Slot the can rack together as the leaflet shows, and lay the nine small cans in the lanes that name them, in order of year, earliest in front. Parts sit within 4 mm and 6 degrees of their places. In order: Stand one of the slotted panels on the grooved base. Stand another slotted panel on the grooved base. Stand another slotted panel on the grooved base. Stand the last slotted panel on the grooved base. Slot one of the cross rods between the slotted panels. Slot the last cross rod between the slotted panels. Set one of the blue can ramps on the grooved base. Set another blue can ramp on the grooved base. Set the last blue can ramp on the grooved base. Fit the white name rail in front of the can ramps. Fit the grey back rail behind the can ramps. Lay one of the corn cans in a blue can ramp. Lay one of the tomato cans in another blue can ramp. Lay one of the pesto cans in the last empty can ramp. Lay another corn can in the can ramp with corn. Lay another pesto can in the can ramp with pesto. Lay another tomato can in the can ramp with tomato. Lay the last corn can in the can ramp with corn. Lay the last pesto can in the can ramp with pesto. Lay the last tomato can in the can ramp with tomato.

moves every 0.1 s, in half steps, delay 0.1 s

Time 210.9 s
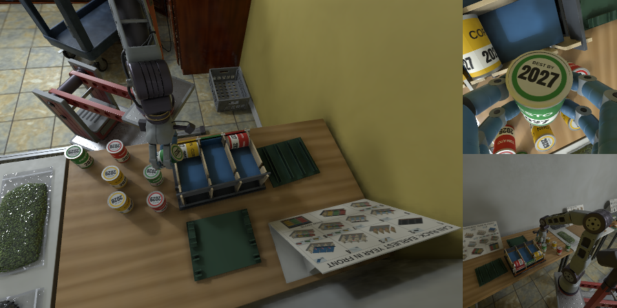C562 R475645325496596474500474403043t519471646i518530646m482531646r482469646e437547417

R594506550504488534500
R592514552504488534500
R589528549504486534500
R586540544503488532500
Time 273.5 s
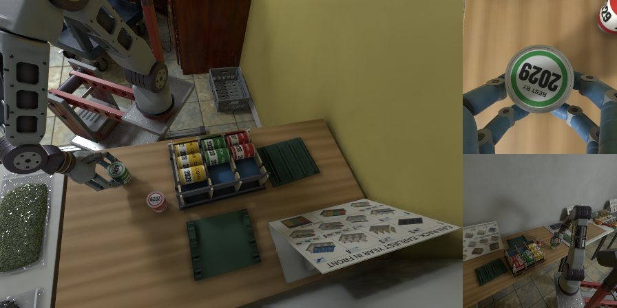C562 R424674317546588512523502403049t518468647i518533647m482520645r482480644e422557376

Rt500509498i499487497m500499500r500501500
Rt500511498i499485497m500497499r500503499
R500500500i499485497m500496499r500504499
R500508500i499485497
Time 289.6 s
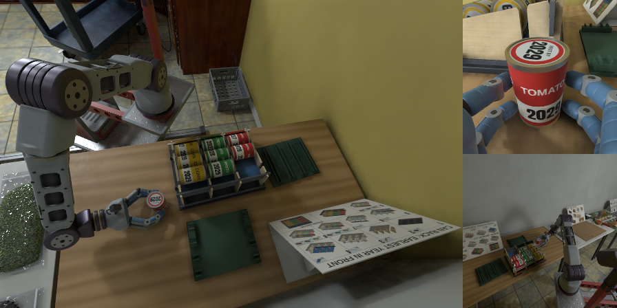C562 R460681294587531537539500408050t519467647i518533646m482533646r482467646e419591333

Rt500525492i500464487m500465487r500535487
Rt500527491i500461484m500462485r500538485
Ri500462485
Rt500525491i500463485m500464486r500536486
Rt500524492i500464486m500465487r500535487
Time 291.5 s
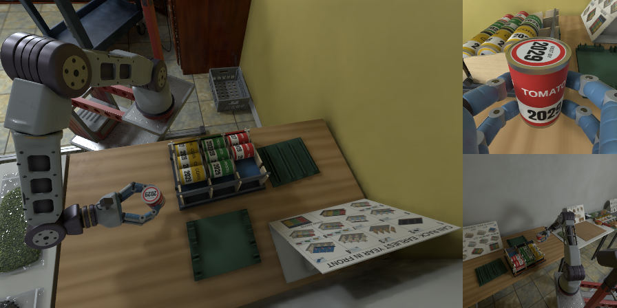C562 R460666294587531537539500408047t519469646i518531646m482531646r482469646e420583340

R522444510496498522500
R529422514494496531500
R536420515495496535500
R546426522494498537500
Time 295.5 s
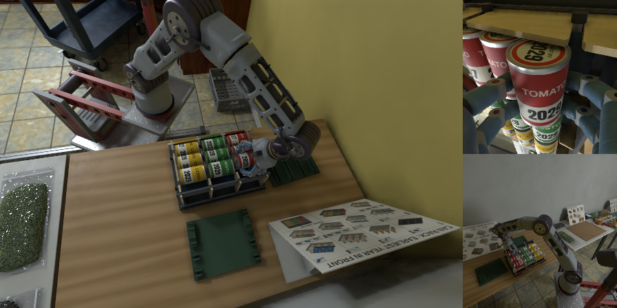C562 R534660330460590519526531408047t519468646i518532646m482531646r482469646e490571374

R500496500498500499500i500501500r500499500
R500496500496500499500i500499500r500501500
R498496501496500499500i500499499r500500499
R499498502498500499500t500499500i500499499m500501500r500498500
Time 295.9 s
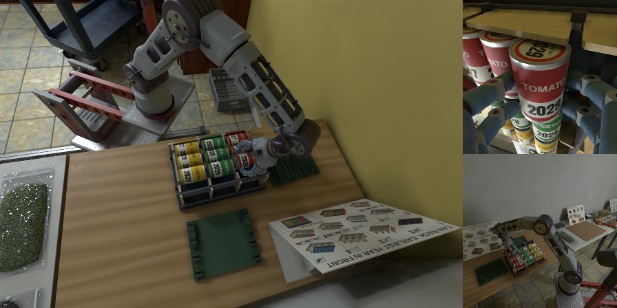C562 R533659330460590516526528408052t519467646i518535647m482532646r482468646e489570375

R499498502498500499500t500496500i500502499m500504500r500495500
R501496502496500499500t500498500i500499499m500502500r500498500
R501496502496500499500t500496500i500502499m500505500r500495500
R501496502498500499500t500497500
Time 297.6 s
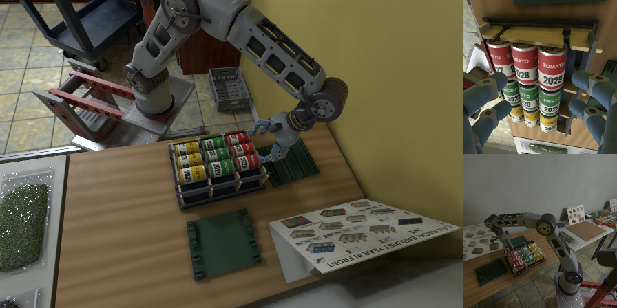C562 R547636335468595504527513405070t519457647i518543647m482542647r482457646e489566384

R521474508
R507492502498500499500
hold
R500500500
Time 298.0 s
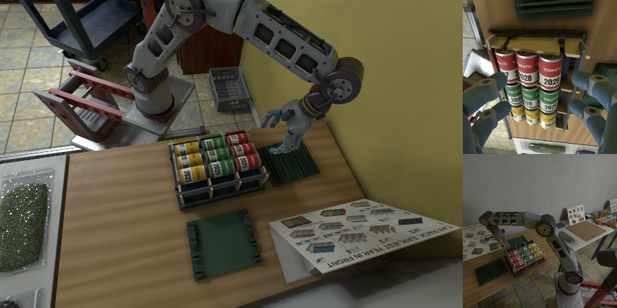C562 R551631337470595501527509404070t519457647i518543647m482543647r482457646e489566385

hold
hold
hold
hold
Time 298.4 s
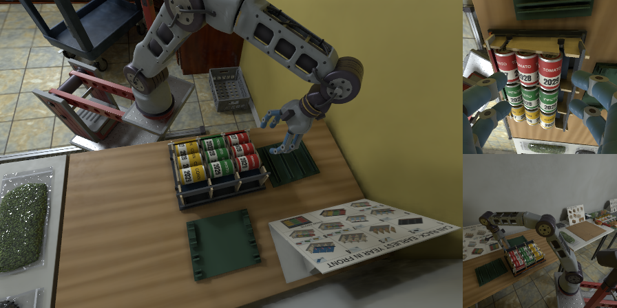C562 R551631337470595501527509404070t519457647i518543647m482543647r482457646e489566385

hold
hold
hold
hold
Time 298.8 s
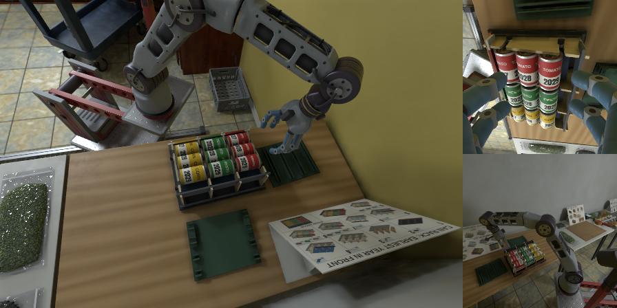C562 R551631337470595501527509404070t519457647i518543647m482543647r482457646e489566385

done
